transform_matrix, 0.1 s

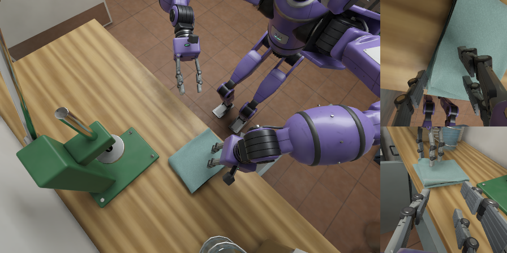R 565 -61 1016, 53 75 -41, 82 -58 0, 50. L 658 198 952, 7 -13 -99, 47 -87 15, 61. Camera 855 180 1605, -29 -21 -93, -71 70 7
right matrix: 0.235 0.818 0.526 0.565 0.334 -0.576 0.746 -0.061 0.913 0.000 -0.409 1.016; gripper: 0.050
left matrix: 0.882 0.466 0.070 0.658 0.471 -0.873 -0.128 0.198 0.002 0.146 -0.989 0.952; gripper: 0.061

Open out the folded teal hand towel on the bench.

right matrix: 0.235 0.818 0.526 0.565 0.334 -0.576 0.746 -0.061 0.913 0.000 -0.408 1.016
left matrix: 0.882 0.469 0.041 0.656 0.471 -0.879 -0.078 0.202 -0.001 0.088 -0.996 0.943
